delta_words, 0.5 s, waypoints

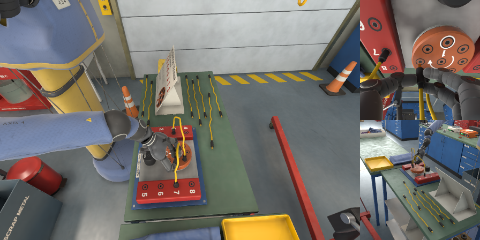R -22 673 367, 52 85 4, -1 -4 100, 7, tips 0 -16 158, 15 15 161, -15 11 160. Base. Camera 808, -1 75 66, 100 1 0

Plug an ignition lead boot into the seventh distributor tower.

R right 1 down 9 away 1 tipaway 2 tipright 2 close 7t500511494i500486491m500492496 B500500500
